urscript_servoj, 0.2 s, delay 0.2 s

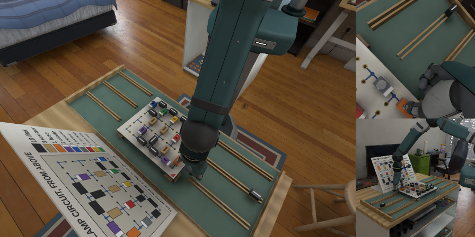R joints -5 58 85 37 -75, 589 18 71, -10 -59 -80, 14 79 -60, 16, tips 16 46 122, 23 75 98, 5 78 104. Torso joints 716. Base. Camera 785 68 599, -53 -20 -83, -43 90 5
servoj([-0.0883, 1.0131, 1.4797, 0.6482, -1.3105])
rq_move(213)
set_thumb([0.016, 0.046, 0.122])
set_index([0.023, 0.075, 0.098])
set_middle([0.005, 0.078, 0.104])
set_torso([0.716])
set_base([0.000, 0.000, 0.0000])

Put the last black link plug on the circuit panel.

servoj([-0.0915, 0.9647, 1.4951, 0.6808, -1.3033])
rq_move(220)
set_thumb([0.015, 0.048, 0.121])
set_index([0.023, 0.076, 0.098])
set_middle([0.005, 0.077, 0.104])
set_base([0.000, 0.000, -0.0002])
